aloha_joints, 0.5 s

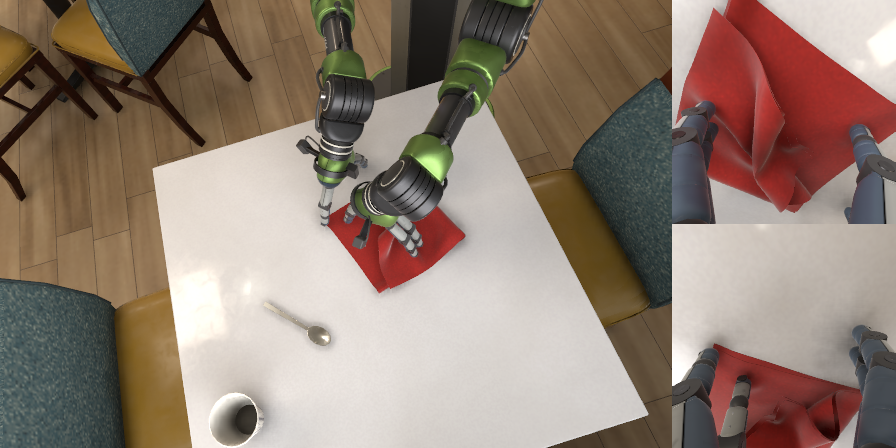R joints -36 16 81 -23 -67 -140, 537 62 18, -4 0 -100, -100 1 4, 126, tips 0 -75 145, 12 74 147, -12 74 147. L joints 1 19 77 35 -96 94, 587 178 22, 0 9 -100, 1 -100 -9, 126, tips 0 76 145, 12 -74 147, -12 -74 147. Torso joints 607. Camera 886 342 879, -29 -27 -92, -48 87 -10
[0.015, 0.339, 1.352, 0.612, -1.669, 1.632, 1.00, 0.000, 0.076, 0.145, 0.012, -0.074, 0.147, -0.012, -0.074, 0.147, -0.622, 0.285, 1.410, -0.400, -1.169, -2.452, 1.00, 0.000, -0.075, 0.145, 0.012, 0.074, 0.147, -0.012, 0.074, 0.147, 0.607]

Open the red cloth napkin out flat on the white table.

[0.132, 0.253, 1.487, 0.557, -1.773, 1.552, 1.00, 0.000, 0.075, 0.146, 0.012, -0.074, 0.147, -0.012, -0.073, 0.147, -0.617, 0.294, 1.388, -0.384, -1.177, -2.460, 1.00, 0.000, -0.072, 0.147, 0.012, 0.074, 0.147, -0.012, 0.074, 0.147, 0.607]
